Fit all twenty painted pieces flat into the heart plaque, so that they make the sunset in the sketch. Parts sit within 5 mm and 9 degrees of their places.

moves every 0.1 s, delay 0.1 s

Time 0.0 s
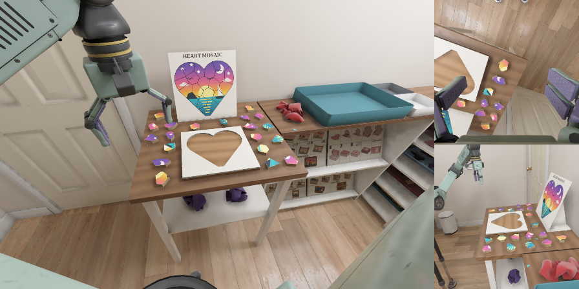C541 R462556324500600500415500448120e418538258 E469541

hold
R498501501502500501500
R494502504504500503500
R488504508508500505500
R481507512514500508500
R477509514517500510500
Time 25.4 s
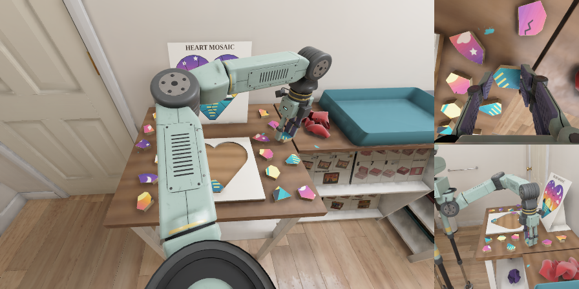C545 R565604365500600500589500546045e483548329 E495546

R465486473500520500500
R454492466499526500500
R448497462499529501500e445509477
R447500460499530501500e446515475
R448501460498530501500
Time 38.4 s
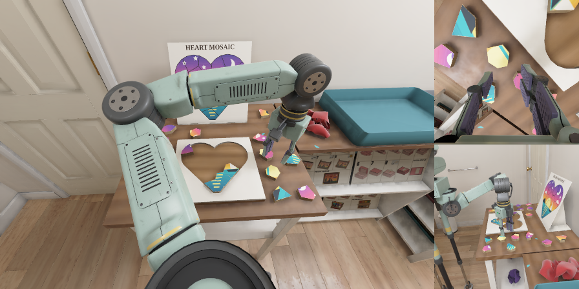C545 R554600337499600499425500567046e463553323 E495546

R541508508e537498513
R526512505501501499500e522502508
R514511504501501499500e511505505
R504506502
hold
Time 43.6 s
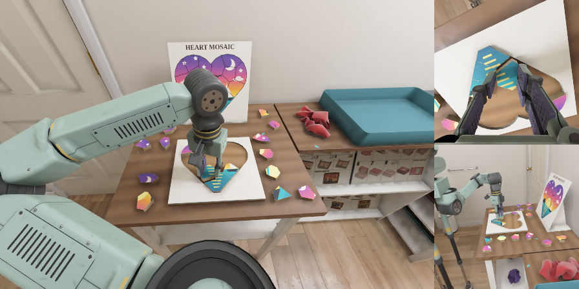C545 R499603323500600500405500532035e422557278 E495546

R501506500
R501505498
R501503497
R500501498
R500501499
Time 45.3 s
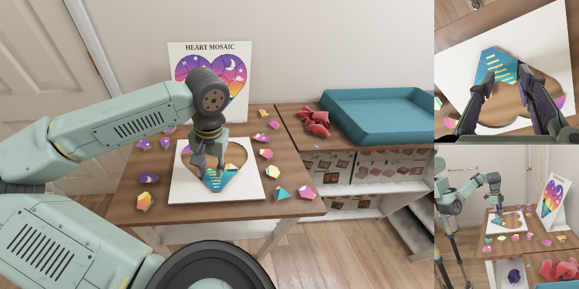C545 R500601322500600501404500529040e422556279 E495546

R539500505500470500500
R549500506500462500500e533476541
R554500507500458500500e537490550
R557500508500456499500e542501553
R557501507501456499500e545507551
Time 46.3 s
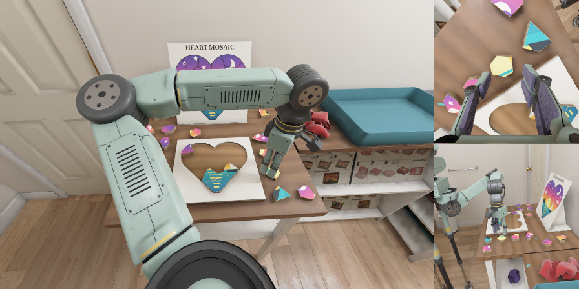C545 R547603328499600500444499417052e458547318 E495546

hold
hold
R500499501500500500500
hold
R500500500
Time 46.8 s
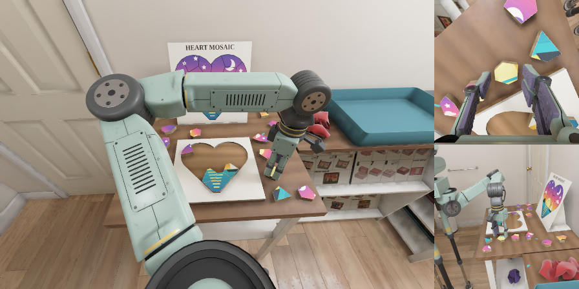C545 R549605329500600500449500414052e460547319 E495546

R500501500
R500505501500498500500
R499510502500496500500
R499511502
R499509501500499500500
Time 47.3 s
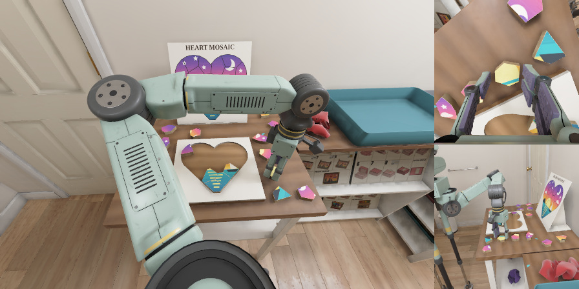C545 R549608329500600500452500412052e460548319 E495546

R500505500
hold
hold
R500500500500500500487
hold
hold
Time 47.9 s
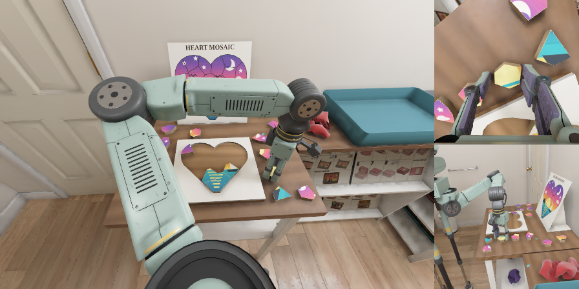C545 R549610330500600500453500412051e460549320 E495546

hold
hold
hold
R500500500500500500495
hold
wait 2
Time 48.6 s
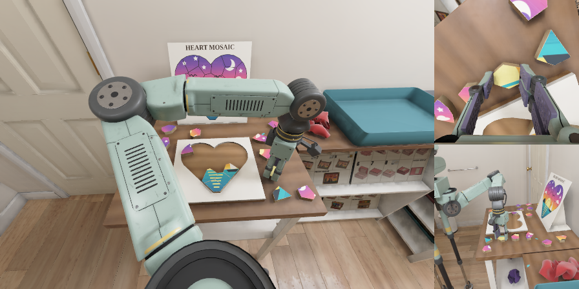C545 R549610330500600500453500412043e460549320 E495546

hold
R500490500
R500481500500499500500
R496477500500495500500
R490478500500489500500
R481482501500479500500e484503491
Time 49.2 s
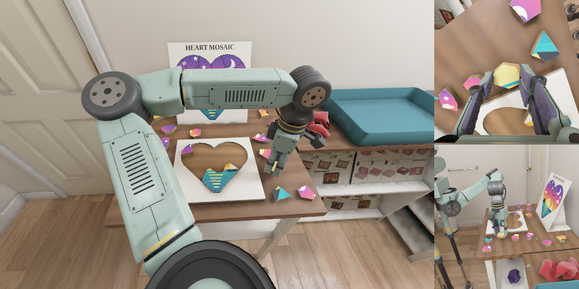C545 R548602330500600500458500409043e459546318 E495546

R473487502500469500500e477506487
R466494502500462500500
R460498502500456500500
R460500501500455500500e469504473
R460500502499455500500e471507473
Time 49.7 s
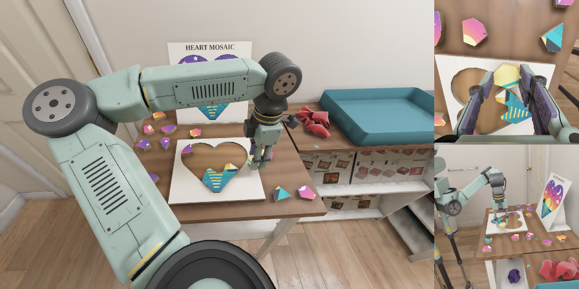C545 R530597330500600501524501403043e446544307 E495546

R460501502499455501500e474496467
R459500502500454501500e476492463
R463499502500459500500e478506472
R469500502500465500500e483508478
R479506501500475501500e490502484
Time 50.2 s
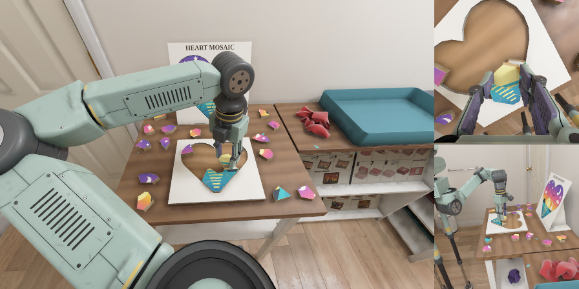C545 R510597331501600500587499450043e431546290 E495546

R488509500500485501500
R494510500
R498508501500498500500
R500505500
hold
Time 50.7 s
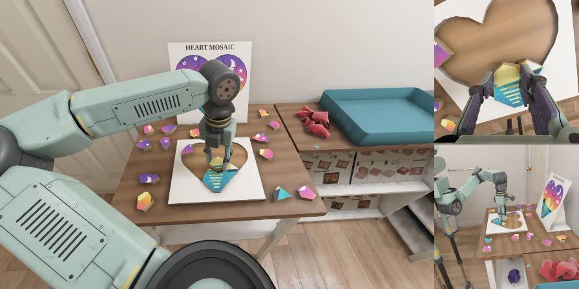C546 R505602331500600500595500469043e428547284 E495546

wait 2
R500501501
R501502501500499500500
R501503501
R500504500
R500506500
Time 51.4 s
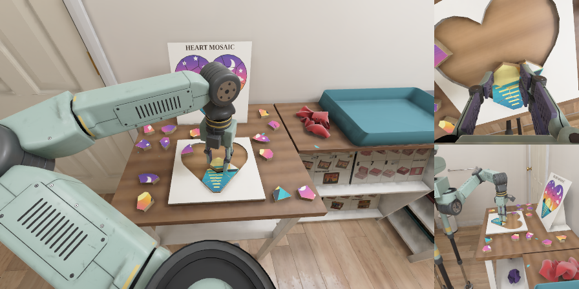C545 R505603332500600500595500470043e428547285 E495546

R500506500
R501504498
R501502497
R501501498
R501501499
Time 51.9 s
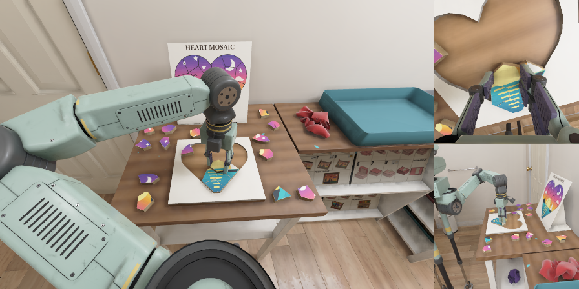C545 R505605331500600500595500470043e428548285 E495546

R501501499
hold
hold
R501501500500500500515
R501501500500500500505
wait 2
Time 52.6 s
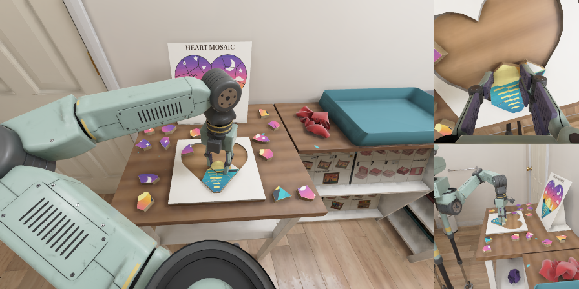C545 R505605331499600500595501470046e428548285 E495546

R500496500
R500488500
R496486501500498500500
R490491504500493500500
R480496511500485500504
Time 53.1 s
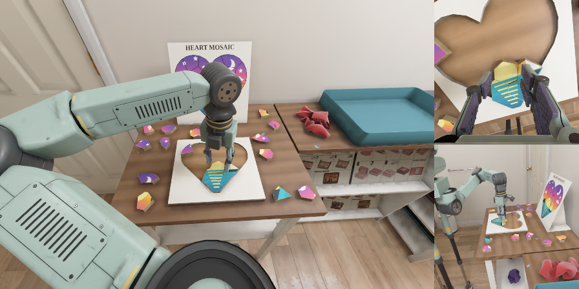C545 R505602331500600500596500471048e428547284 E495546

R467499519500475500500
R455500527500466500500
R448500533500460500500e494498484
R447500538500457500500e494510496
R447500542500455501500e497511504
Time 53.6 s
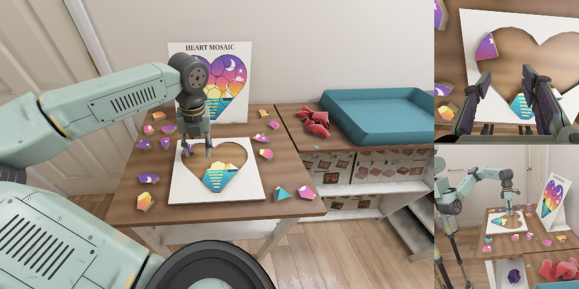C545 R486601342500600500598500521052e425545276 E495546

R452501544500456501500
R454500547501456501500
R456500551501455501500
R460500554501456501500
R464500557501456502500
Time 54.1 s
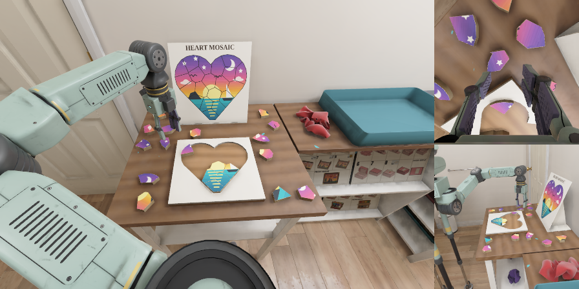C545 R458601367501600499548500588052e427547283 E495546

R467500559501455502500
R473501557501459501500
R479504553501463501500
R485508543501470502500
R492512529502481502500
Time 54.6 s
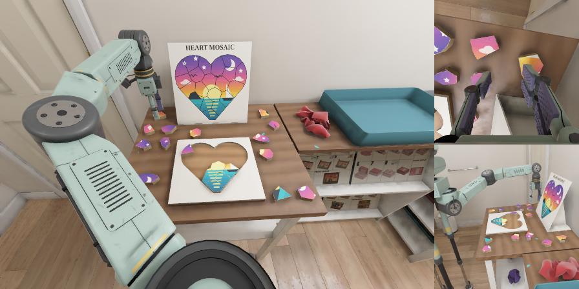C545 R441601396502600499472502596052e443551308 E495546

R496511516502490501500
R499506507501496501500
hold
hold
hold
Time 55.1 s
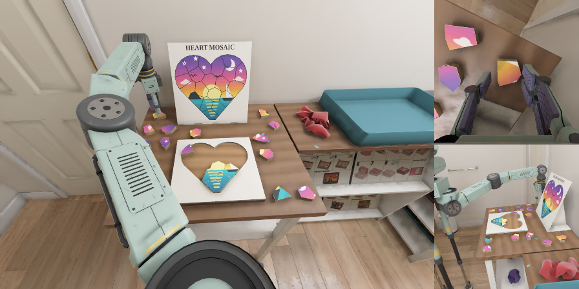C545 R438606404501600500453501588052e450555316 E495546

R500504503
R500510505
R501513504
R500511501
R500505500
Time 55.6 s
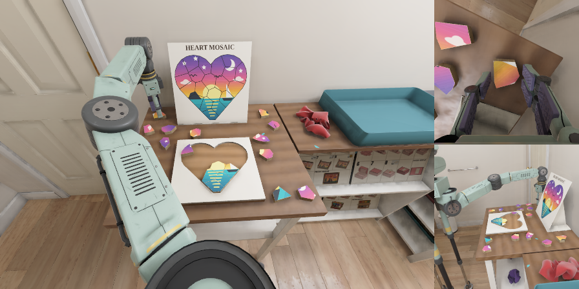C546 R438609406500600500453500589052e451557317 E495546

R500502500
hold
R500500500500500500487
hold
R500500500
